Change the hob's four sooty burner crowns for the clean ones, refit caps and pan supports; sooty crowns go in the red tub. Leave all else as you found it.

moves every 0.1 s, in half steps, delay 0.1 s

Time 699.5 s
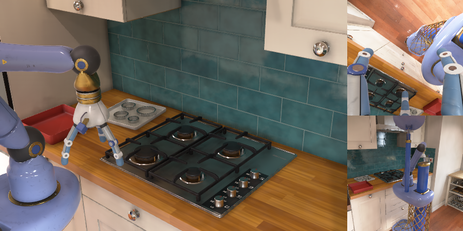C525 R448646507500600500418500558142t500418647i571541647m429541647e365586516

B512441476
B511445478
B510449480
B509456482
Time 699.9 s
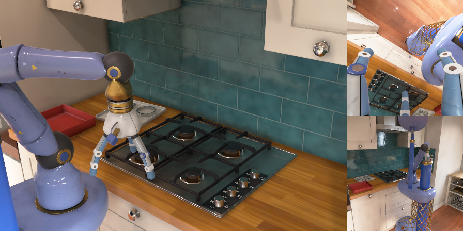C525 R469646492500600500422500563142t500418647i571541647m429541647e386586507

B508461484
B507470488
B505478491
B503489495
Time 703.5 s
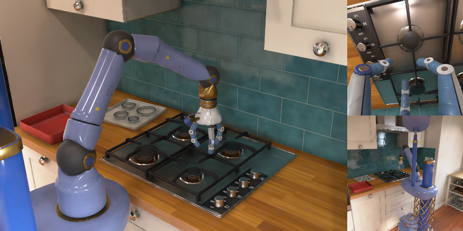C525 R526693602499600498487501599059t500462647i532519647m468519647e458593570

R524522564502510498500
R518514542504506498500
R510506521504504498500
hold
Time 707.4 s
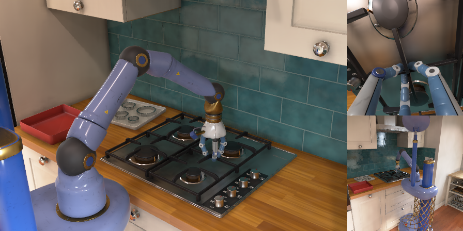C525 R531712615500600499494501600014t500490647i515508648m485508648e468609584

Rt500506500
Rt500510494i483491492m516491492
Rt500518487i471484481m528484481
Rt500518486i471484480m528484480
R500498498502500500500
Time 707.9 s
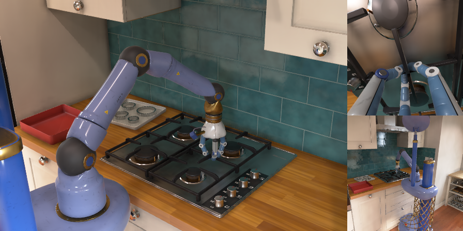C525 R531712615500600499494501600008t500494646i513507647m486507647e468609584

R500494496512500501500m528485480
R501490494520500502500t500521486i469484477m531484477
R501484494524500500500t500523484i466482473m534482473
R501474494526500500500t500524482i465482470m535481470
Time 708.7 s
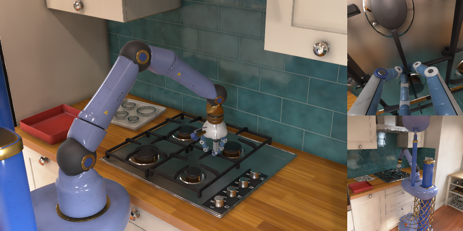C525 R531707614499598518493482598007t500495645i513506647m487506646e469602574

R500444498e487484493
R498458498e493488491
R498476498e496494496
Re500498498
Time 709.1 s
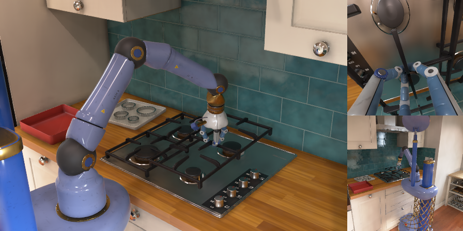C525 R531698614498598518493481598007t500495645i513506647m487506646e466599573

hold
hold
R514490475
R530490453
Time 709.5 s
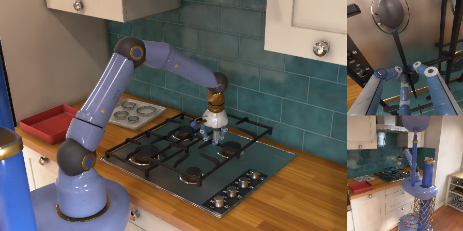C525 R531697614498598518493482598007t500495645i513506647m487506646e466599573

R548490432500502500500
R557492421t500523484m535482470
R560492415
R560490415
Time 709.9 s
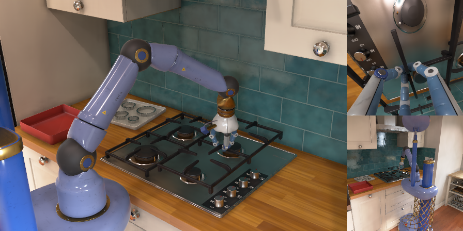C525 R541697602498598518494482598007t500495645i513506647m487507646e472600568

R560488415
R560488415
R562490411
R562490411
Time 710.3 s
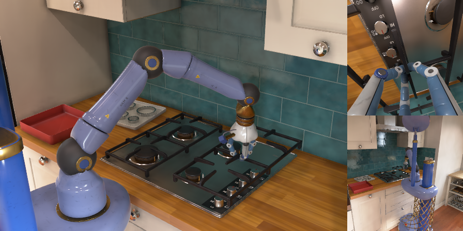C525 R554697584498598518494482598007t500495645i513506647m487507646e481603561

R560490413
R560490415502502498500e543534464
R560490413
R560492415i464483469
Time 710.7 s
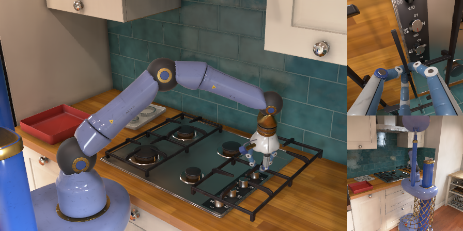C525 R568697566498598518494482598007t500495645i513505647m487507646e491611553

R560492415
R557494423
R544504440
R530516459
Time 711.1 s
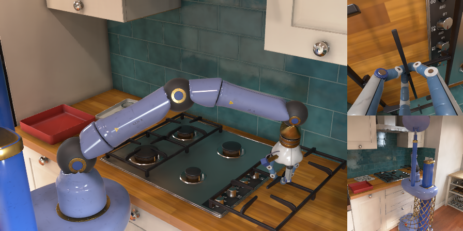C525 R581697548498598519495481598007t500495645i512506647m487507646e502623543

R516528481
R506536497
R500536502
R498530502498500498500
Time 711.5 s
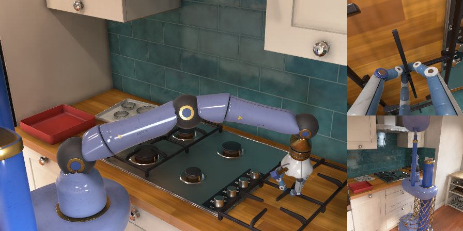C525 R586705543498598519495481598007t500495645i512506647m487507646e506632538

R498520502490500497500
R498512504480500498500
R497504506474500500500t499522485m536481469
R497498506476500500500
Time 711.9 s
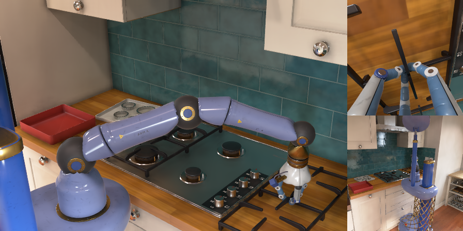C525 R586712543499599511495489599006t500495645i512506647m487507646e506633542

R498494504484500499500
R498498500t500518489i471487479m529485479
R498498500t500506497i489495495m511495495
Rt500499500i501500500m500501500
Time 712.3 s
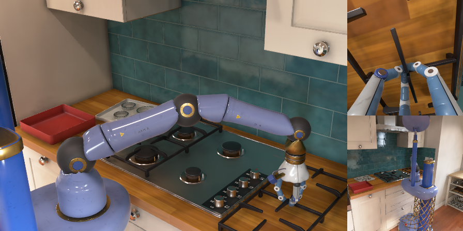C525 R586714544500600500494500600007t500494646i512506647m487506646e506634547

Ri501501500m499501500
Rt500499499i501501499m499501499
Rt500498499i501501499m499501499
Rt500493499i504503499m497503499
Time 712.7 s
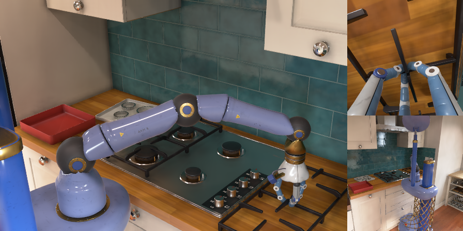C525 R585713543500600500494500600012t500492646i515507647m484508647e506634547

Rt500484500i509507499m491506499
Rt500481501i513509500m485510499
Rt500481501i514509500m482513499
Ri508505501m490507501
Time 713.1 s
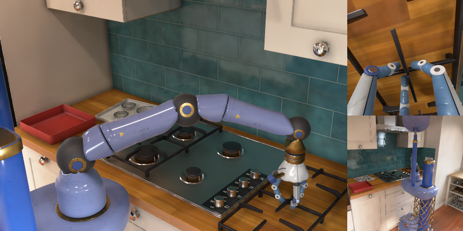C525 R585713544500600499494501600035t500477646i523513646m476513646e505634547

Rm498501500
R498496500m503498500
R498482500m503498500
R498464500
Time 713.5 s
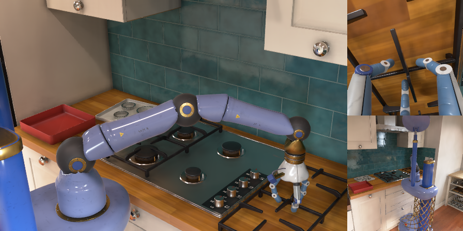C525 R585713544500600500494501600056t500465646i531517647m468519646e505634547

R500448498
R500444498
R500456498
R500470500
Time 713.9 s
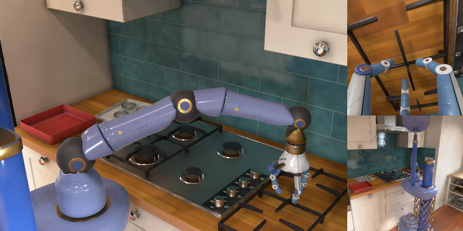C525 R585703543500600500494500600055t500465646i531517647m469518646e504630546

R500484502
hold
hold
hold
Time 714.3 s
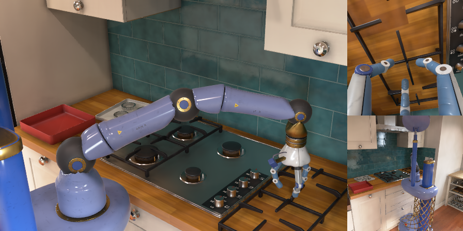C525 R585699544500600499494501600055t500465646i531517647m469518646e504629546

hold
B500502500
B501510500
B501521500
B502532500
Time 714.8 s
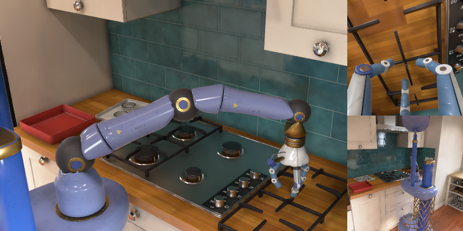C525 R584700545500600500495500600055t500465646i531517647m469518646e503630547

R498496502 B502541500
B503549500
B503554500
B504556500
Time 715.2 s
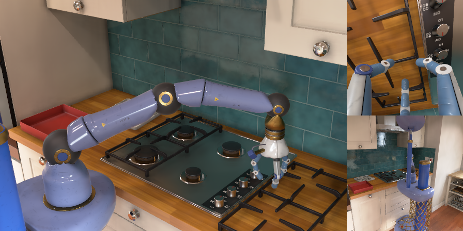C525 R570699559500600500494500600055t500465646i531517647m469518646e491630558

B503557500
B503557500
B503552500
B503544501
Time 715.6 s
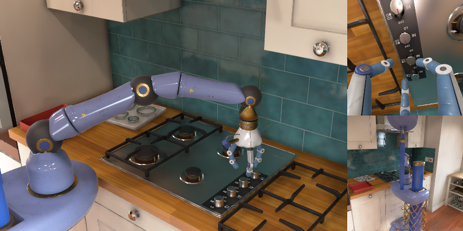C525 R553699576500600499494501600055t500465646i531517647m469518646e474630575

B502536500
B501525500
B501515500
hold
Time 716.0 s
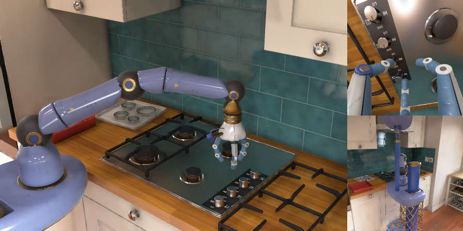C525 R543699585500600499494501600055t500465646i531517647m469518646e463630587

hold
hold
hold
hold
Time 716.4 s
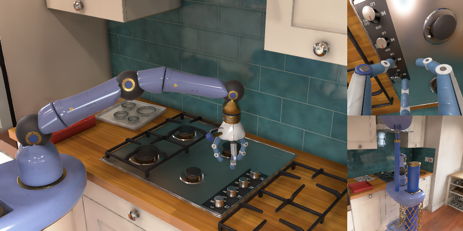C525 R543699586500600499494501600055t500465646i531517647m469518646e462630588

hold
R482500520t500497500i502502499m498501500
R464498543
R448496564i502501500
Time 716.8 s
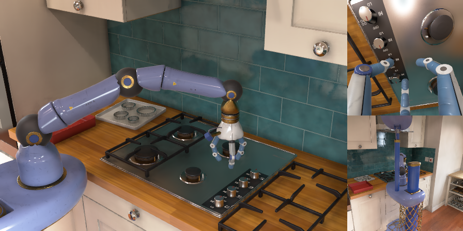C525 R541700588500600500494500600057t500463646i532518646m469518646e461628589

R439498575
R434498582
R434498586
R432498586
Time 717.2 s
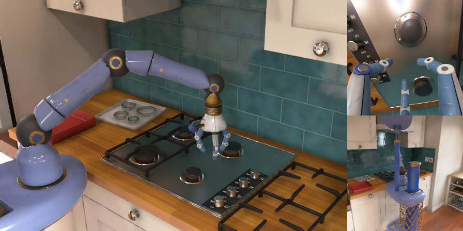C525 R528699604501600500494500600060t500462646i533519647m467519646e451615599

R430496584e448464545
R430496584e448470543
R430498584e450474538
R432498582e453478534
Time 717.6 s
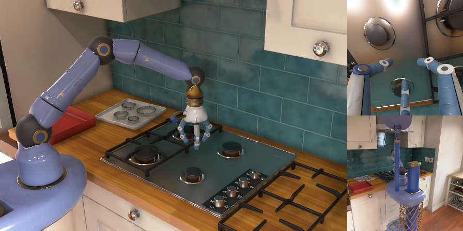C525 R513699622501600499494501600060t500462646i533519647m467519646e439607609

R434496582
R434496584
R434500584
R437500579
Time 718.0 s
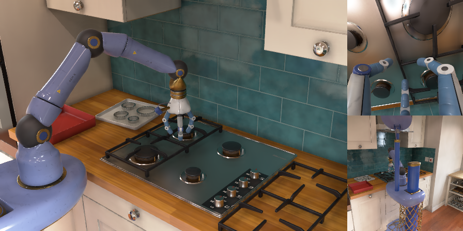C525 R499698640501600499495501600060t500462646i533519647m467519646e429602615

R442502567500498502500
R455502552
R471500534
R486500517
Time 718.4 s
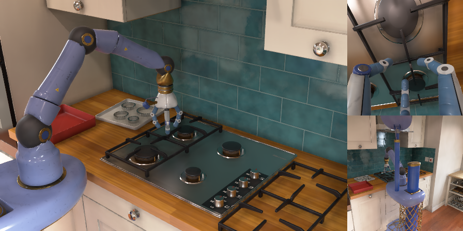C525 R488699653500600499494501600060t500462646i533519647m467519646e422601620

hold
R500500500
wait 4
R500500500
hold
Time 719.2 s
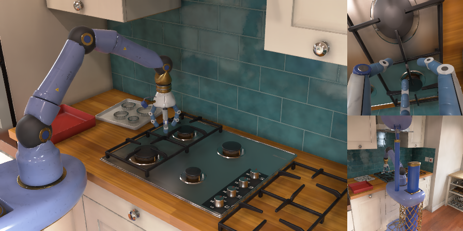C525 R486699654500600499494501600060t500462646i533519647m467519646e421601621

hold
R500520498
R503542494
R505552494e511520515
R502550496t500502500i497499500m502499500e509522517
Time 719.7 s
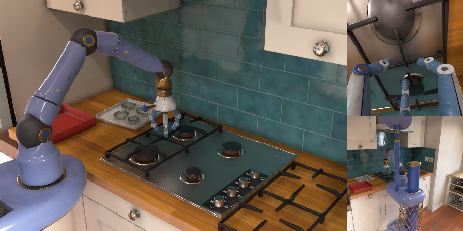C525 R487705654500600499494501600060t500462646i533519647m467519646e423602621

R500538498t500503500i495498499m504498500
R500526500t500513497i484491495m516491495
R500514500t500501500i499499500m501499500
Rt500509498i489493497m511494497
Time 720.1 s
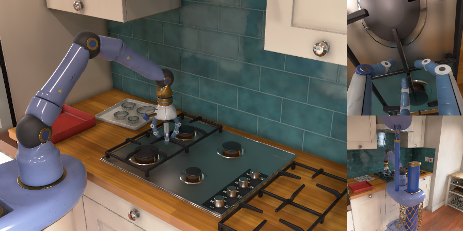C525 R487712654500600499494501600041t500470645i524514644m476514644e424606624

Rt500496501i506503502m494503502
Rt500499501i501501502m499501502
Rt500501501i500500502m500500502
Rt500503501
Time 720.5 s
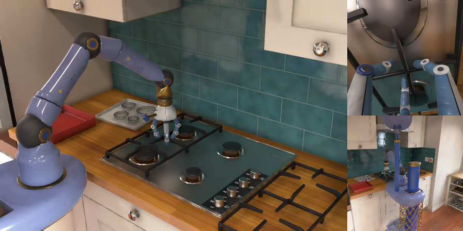C525 R487712654500600499494501600044t500469646i526515646m475515646e425606624

Rt500504500i496498500m504498500
Rt500504500i496498500m504498500
Rt500505500i496498500m504498500
Ri496498500m504498500
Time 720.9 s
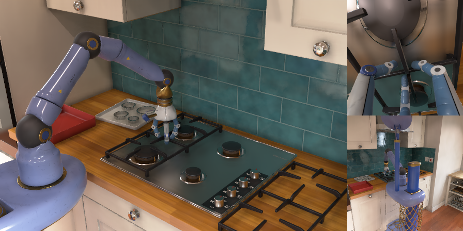C525 R487712654500600499494501600034t500474646i521512647m479512647e425606624

Rt500504500i496497500m504497500
Rt500504500i495497500m504497500
Rt500504500i495498500m505498500
Rt500504500i495498500m505498500
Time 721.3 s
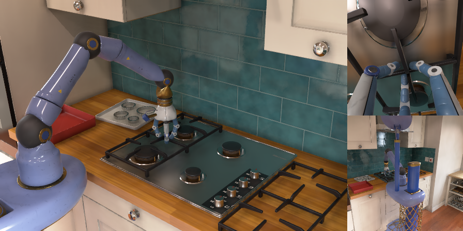C525 R487712654500600499494501600024t500479646i517509647m483509647e425606624

Rt500504500i494498499m505498499
Rt500504500i494497499m506498499
Rt500504500i498500499m502500499
Rt500504500
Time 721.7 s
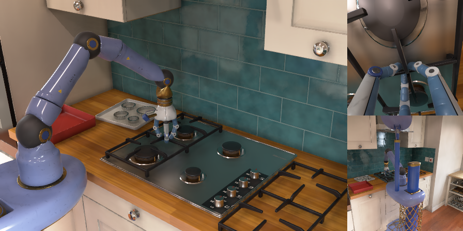C525 R487712654500600499494501600016t500484646i514507648m485508647e425606624

Rt500504500
Rt500504500
Rt500504500
Rt500504500
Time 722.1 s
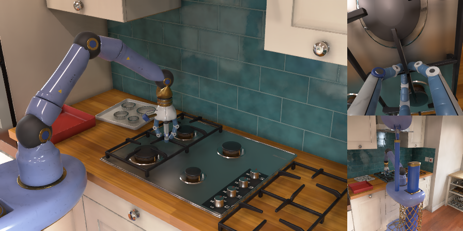C525 R487712654500600499494501600014t500490646i515507647m484508647e425606624

Rt500504500
hold
Rt500509494i485492492m515492492
Rt500519487i472485481m527485481
Rt500526480i465481470m535481470
R500498498502500498500t500525482i466482471m534482472
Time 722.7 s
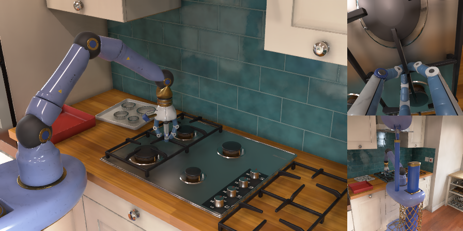C525 R487713654500600499494501600008t500494645i513506646m486507646e425607624

R500494498512500499500
R500490496520500502500
R502482496524500502500
R502472496524500500500
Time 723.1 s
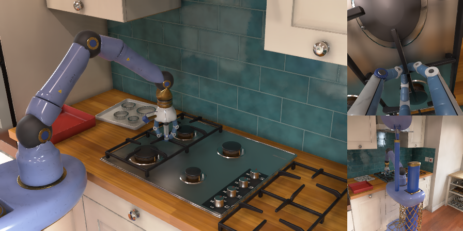C525 R487713653499600507494493600007t500495645i512506646m487507646e426604621

R500458496518500500500
R496450496
R498436496
R498436498
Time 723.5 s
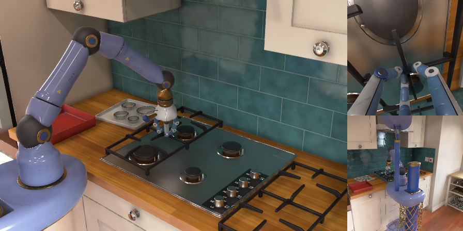C525 R487707653499598518494482598007t500495645i512506646m487506646e426599614

R498446498
R500462500
R500476500
hold
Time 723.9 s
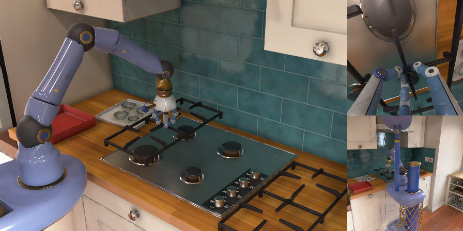C525 R487697653499598518494482598007t500495645i512506646m487507646e423596612

R498490498
hold
R503490494
R520490482
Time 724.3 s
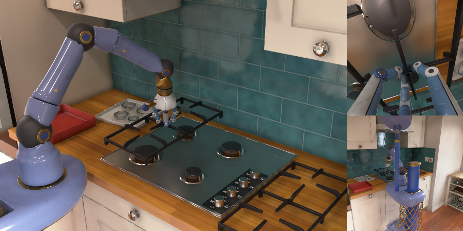C525 R487697653499598518494482598007t500495645i512506646m487506646e423596612

R539490463
R557490445
R570490434
R577492431
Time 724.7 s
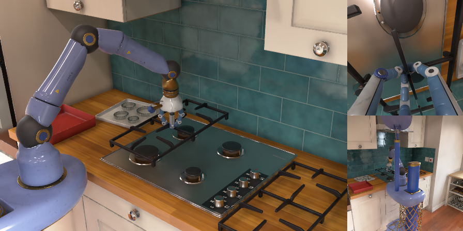C525 R495697647499598518494482598007t500495645i512506646m487507646e427598610

R577492431e550530484
R577490429e550532482
R577490427
R575490426500502498500
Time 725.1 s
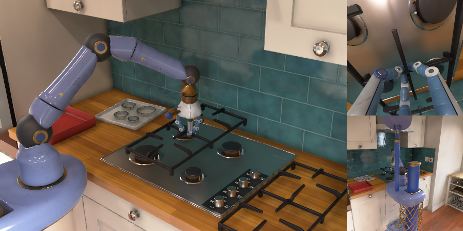C525 R512697632498598518494482598007t500495645i512506646m487506646e438604606

R573492428
R562500441
R544510456
R522526476
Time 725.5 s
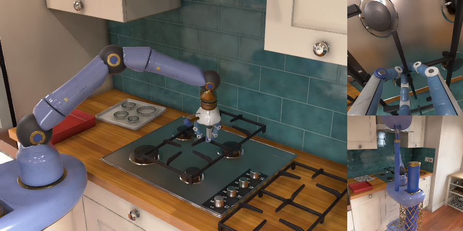C525 R527697618499598518494482598007t500495645i512506646m487507646e450613599

R507538491
R498538498
R496532500
R498520500490500499500
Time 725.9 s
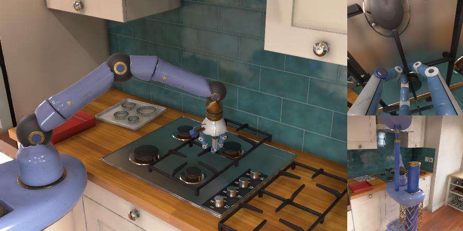C525 R530707615499598518494482598007t500495645i512506646m487506646e454619598

R498512502480500498500
R497504506476500498500
R498498502476500498500
R500494500484500499500
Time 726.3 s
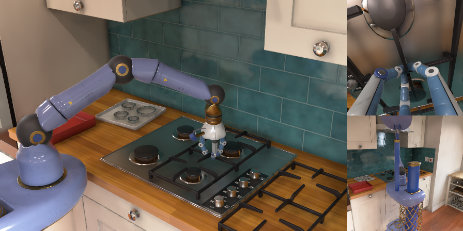C525 R530712615500600507494493600007t500495645i512506646m487507646e454622603

R500500500t500518488i472487480m527486481
Rt500507497i490495495m510495495
Rt500499500i501500500m499500500
Ri501501500m499501500
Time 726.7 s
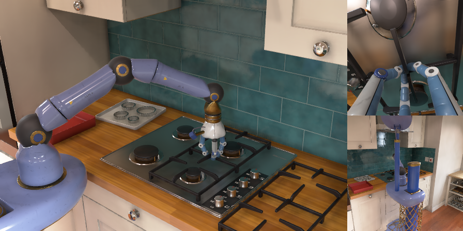C525 R531712615501600500494500600008t500494645i513506646m487507646e454624606

Rt500499499i501501499m499501499
Rt500498499i501501499m499501499
Rt500492500i504503500m496503500
Rt500482500i510507500m490507500
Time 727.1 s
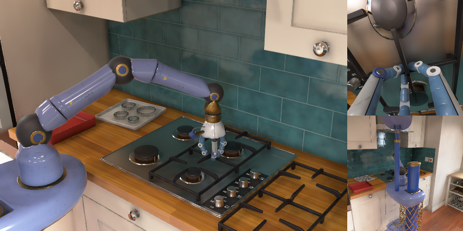C525 R531712615501600500494500600013t500492645i515507646m484508646e453623606

Rt500480501i514509500m484511500
Rt500482501i514509500m484510500
Ri508505500m492505500
Ri502502500m499501500
